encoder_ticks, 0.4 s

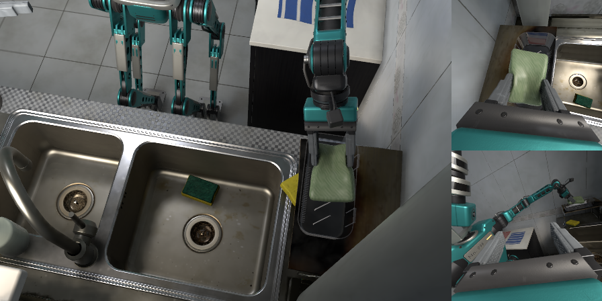R joints 55 24 -13 102 -54 86 -23, 381 -71 1211, -31 95 -7, 94 29 -16, 94. L joints 96 71 -82 70 -107 69 -3, 568 583 1046, 55 24 -80, 3 -96 -26, 58. Torso joints 162. Camera 948 462 1883, -39 -10 -92, -19 98 -2
2677,2324,1896,3204,1431,3026,1783,94,3143,2856,1111,2841,834,2831,2012,58,162

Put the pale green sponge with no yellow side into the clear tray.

2677,2324,1896,3204,1431,3026,1783,94,3099,2856,1100,2830,828,2778,2019,57,162
